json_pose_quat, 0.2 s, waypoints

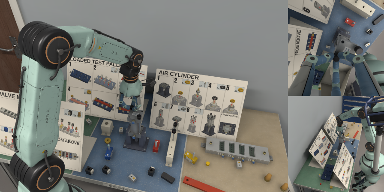R 386 -173 219, -1 1 -100, -100 9 1, 13, tips 0 -14 145, 13 7 146, -13 7 146. Base. Camera -355 -417 979, 72 18 -67, 25 -97 0
{"arm": {"position": [0.386, -0.173, 0.219], "rotation": [0.000, 0.674, -0.739, -0.004], "gripper": 0.013, "thumb": [0.000, -0.014, 0.145], "index": [0.013, 0.007, 0.146], "middle": [-0.013, 0.007, 0.146]}, "base": [0.000, 0.000, 0.000]}

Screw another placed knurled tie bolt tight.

{"arm": {"rotation": [0.000, 0.661, -0.750, -0.004], "gripper": 0.011, "thumb": [0.000, -0.015, 0.145], "index": [0.014, 0.007, 0.146], "middle": [-0.014, 0.007, 0.146]}}
